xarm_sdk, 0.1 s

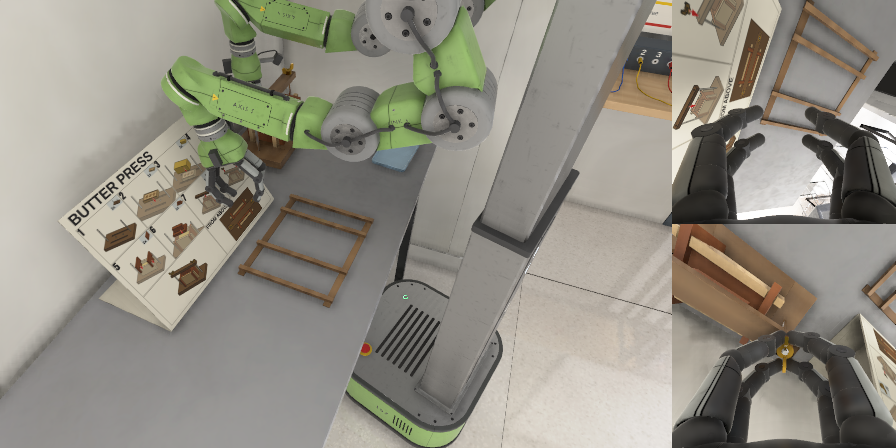R 585 68 168, 0 0 -100, -80 61 0, 0, tips 19 -3 145, 18 10 145, -18 6 146, -18 -7 145. L 375 308 160, -27 -7 -96, -78 -57 26, 46, tips 18 30 146, 18 -31 147, -18 -31 146, -18 31 146. Base. Camera -200 742 819, 41 -54 -74, -79 -61 0
right.set_servo_cartesian([585.2, 68.4, 168.0, 180.0, -0.2, -127.3])
right.set_gripper_position(0)
right.move_thumb(18.8, -3.4, 145.2)
right.move_index(18.4, 9.7, 144.9)
right.move_middle(-18.4, 6.2, 145.8)
right.move_ring(-18.4, -6.9, 145.2)
left.set_servo_cartesian([375.3, 308.5, 160.2, 164.9, 5.5, -55.3])
left.set_gripper_position(308)
left.move_thumb(18.5, 30.5, 146.2)
left.move_index(18.4, -31.2, 146.8)
left.move_middle(-18.4, -30.7, 146.3)
left.move_ring(-18.4, 30.5, 146.1)
base.move(0.0, 0.0, 0.0)

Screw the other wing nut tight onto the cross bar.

right.set_servo_cartesian([585.4, 68.8, 168.1, 180.0, -0.3, -149.8])
right.move_thumb(18.5, 25.8, 124.4)
right.move_index(18.4, -28.5, 117.2)
right.move_middle(-18.4, -35.9, 112.0)
right.move_ring(-18.4, 31.9, 116.2)
left.set_servo_cartesian([375.5, 308.5, 160.1, 164.9, 5.5, -55.3])
left.move_thumb(18.5, 30.6, 146.2)
left.move_index(18.4, -31.8, 146.1)
left.move_middle(-18.4, -30.8, 146.3)
left.move_ring(-18.4, 30.7, 146.1)
